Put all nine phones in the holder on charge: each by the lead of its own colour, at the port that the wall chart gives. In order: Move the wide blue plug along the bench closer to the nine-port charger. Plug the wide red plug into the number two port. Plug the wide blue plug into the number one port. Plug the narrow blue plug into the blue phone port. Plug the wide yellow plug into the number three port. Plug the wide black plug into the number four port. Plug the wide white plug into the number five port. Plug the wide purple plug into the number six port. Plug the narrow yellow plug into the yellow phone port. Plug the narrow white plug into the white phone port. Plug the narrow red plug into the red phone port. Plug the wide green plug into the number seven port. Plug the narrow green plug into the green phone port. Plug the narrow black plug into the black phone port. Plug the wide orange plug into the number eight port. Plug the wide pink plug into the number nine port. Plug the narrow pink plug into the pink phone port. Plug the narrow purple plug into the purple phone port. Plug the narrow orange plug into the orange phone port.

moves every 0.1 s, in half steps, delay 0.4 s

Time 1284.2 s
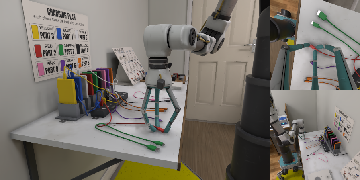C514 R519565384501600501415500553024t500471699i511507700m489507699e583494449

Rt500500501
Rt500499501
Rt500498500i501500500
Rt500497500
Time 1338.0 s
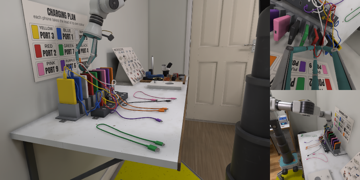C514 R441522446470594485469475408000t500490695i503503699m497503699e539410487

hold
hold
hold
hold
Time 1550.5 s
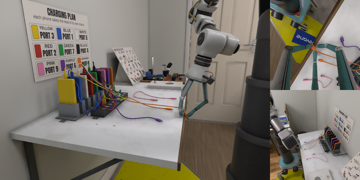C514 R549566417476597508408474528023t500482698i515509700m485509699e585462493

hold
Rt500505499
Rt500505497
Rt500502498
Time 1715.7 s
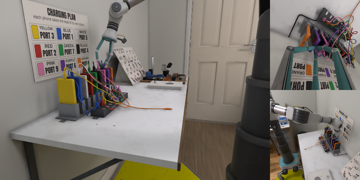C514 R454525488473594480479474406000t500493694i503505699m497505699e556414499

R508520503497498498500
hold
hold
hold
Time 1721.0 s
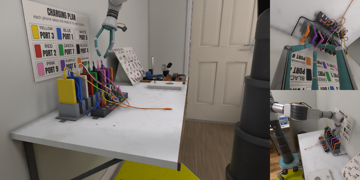C514 R461505487477595480475474407026t500478700i515509699m484509699e566402504

R577534440506542479500e505520504
R569544441506544479500e488524499
R565550443506544479500e475518494
R564550445506544479500e466512489
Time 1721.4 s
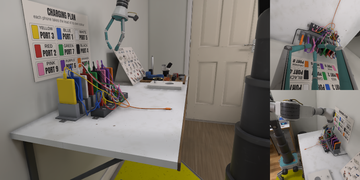C514 R477501478481597486457479412026t500478700i515509699m484509699e576397508

R564552445506542479500e466512489
R562552447506542479500e467528490
R564556448506542479500e466538489
R565558446506544479500
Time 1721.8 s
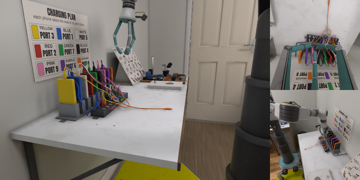C514 R490509468492600494431490428026t500478700i515509699m484509699e574401507

R565562446507544480500
R566566445507544480500
R569570444507542480500
R571574445504542481500
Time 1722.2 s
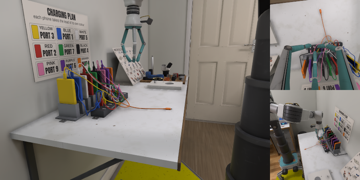C514 R500517460502600498417501445026t500478700i515509699m484509699e570406506

R572578444504542481500
R572582444504544481500e459550474
R571586445507544480500
R566590449507542480500
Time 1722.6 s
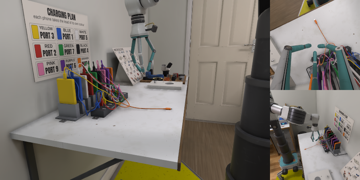C514 R512528451514599500406513468026t500478700i515509699m484509699e563412503

R557588458505536484500
R541584468502528487500
R524582481502522491500
R513578490503516492500e474546471
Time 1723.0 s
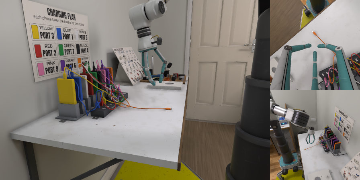C514 R525542441525597499403525494026t500478700i515509699m484509699e557422499

R506558495501510496500
hold
hold
hold
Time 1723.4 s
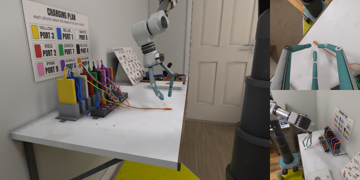C514 R532558435533594496407534512026t500478700i515509699m484509699e553432494

hold
hold
hold
R500502503
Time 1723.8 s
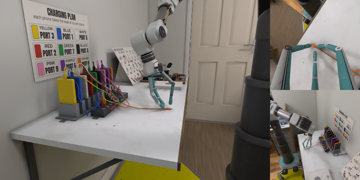C514 R532562435534594495407535514026t500478700i515509699m484509699e552434493

hold
hold
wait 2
Rt500507500i494496500m506497500
hold
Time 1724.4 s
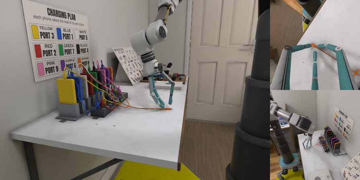C514 R532562435534594495407535514026t500478700i515509699m484509699e552434493

hold
Rm502499500
hold
hold
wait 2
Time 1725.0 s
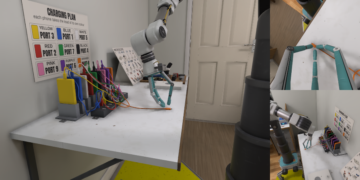C514 R532562435534594495407535514012t500484700i509505699m491506699e552434493

hold
R502508501500498500500
R502514501500496500500
R503520500500494500500
R503518500502494501500
R503514500
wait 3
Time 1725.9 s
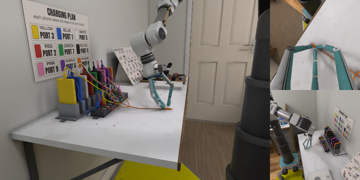C514 R532564435534594496407535511012t500484700i509505699m491506699e551435492

Ri498499501m502499500
hold
Ri499499500
hold
hold
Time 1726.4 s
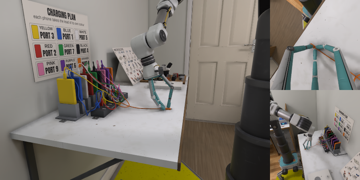C514 R532565435534594497407534511010t500484700i508505700m492505699e551436491

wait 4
R504502501
R510502500e509510502
R517502498498504499500e520516507
R525502494498510499500e527518510
R529502492500514500500e524514511
R530500487500514500500
R528500486500514500500
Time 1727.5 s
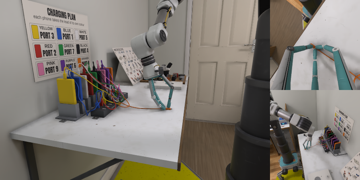C514 R532565435534594497407534511009t500484700i508504699m492504699e552437492

R526502485499512502500
R526502482499512502500
R526502482500512500500
R524502481500512500500m500499500
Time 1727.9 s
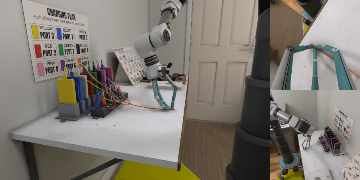C514 R537565433534594494408535518009t500484700i508504699m492505699e557439494

R524502481500512500500
R524502481500510500500m500498500
R526502482500508500500
R520502487i499500500m500498500
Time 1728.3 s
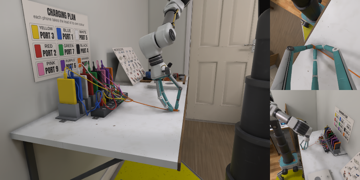C514 R541565429533594492409534525009t500484700i508504699m493505699e559440495

hold
hold
Rm501499500
hold
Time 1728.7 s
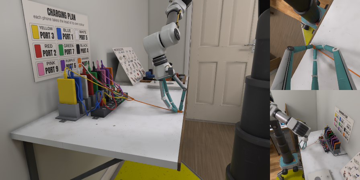C514 R544565426533594490411534530009t500484700i508504699m492504700e561442495

Rm501500500
R507504500
R511504498
R515504496m501500499
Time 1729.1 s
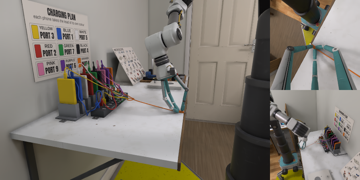C514 R545565425533594490411534530009t500484700i507504699m492504700e561442495

R518502496
R518502496m500500499
R518502496i500499500
R514504498m500499500
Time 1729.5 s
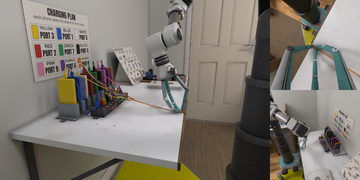C514 R546565425533594490411534530009t500484700i507505700m493505700e562442495

Rm500498501
hold
Ri500501500m500499500
Ri500501500
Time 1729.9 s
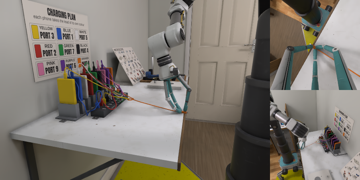C514 R549565424533594490411534530009t500484700i508504700m492505699e563443496

hold
R504502501503500510500m500501500
R507500500506500519500
R511500498508500526500e529504512
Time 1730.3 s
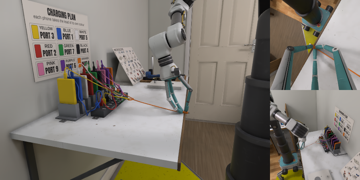C514 R549565424533594490411534530009t500484700i508504699m492504699e563443496

R510500497506500525500i499501500m500499500
R507502498505502516500i499500500
Ri499499500m501498500
Ri499498500m501498500
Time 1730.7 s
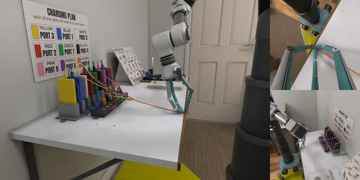C514 R549565424523597493408524531010t500484700i508505700m492505699e566443497

R502504501t500501499m501497500
Rt500502499
Rt500503499
hold
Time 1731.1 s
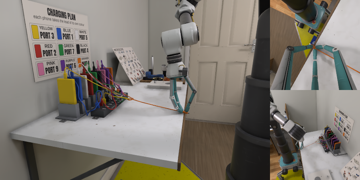C514 R549565424518598495407519532009t500484700i507504700m492504700e569444498

R503504500500498503500
R506504499501498508500e516512502
R507504498505496514500e534524505
R506504499503498512500t500499501i500501500m500501500
Rt500498502i501501500m501502499
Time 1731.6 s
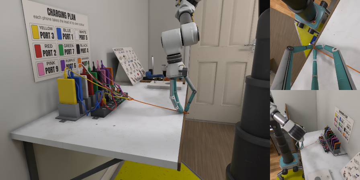C514 R549565424517598495407518532008t500485699i507504700m492504700e569444498

R502506501t500497502
Rt500497502i501501499m502502498
Ri500500499
Rt500501500m503500500
